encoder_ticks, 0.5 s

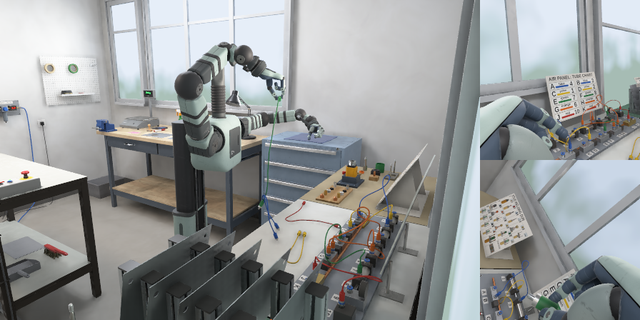R joints 170 45 82 109 78 -34 -29, 355 -137 549, 19 15 -97, 92 32 22, 1, tips 13 30 104, 13 50 105, 6 38 52, -8 36 47. L joints 88 87 100 90 40 -64 -69, 436 330 315, -20 -80 -56, -81 46 -36, 16, tips 13 -19 104, 13 -60 106, 5 -36 62, -8 -34 55. Torso joints 789. Base. Camera 624 -1388 632, -31 92 -25, 95 32 -1
3988,2555,2975,3288,2935,1661,1717,1,13,30,104,13,50,105,6,38,52,-8,36,47,3050,3035,3191,3070,2502,1322,1264,16,13,-19,104,13,-60,106,5,-36,62,-8,-34,55,789,0,0,2048

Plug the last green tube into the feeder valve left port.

3947,2643,2997,3589,2953,1761,1774,0,18,57,91,18,25,92,6,38,52,-8,36,47,3050,3033,3190,3068,2503,1321,1263,16,13,-19,105,13,-60,105,5,-36,61,-8,-34,55,789,0,0,2048
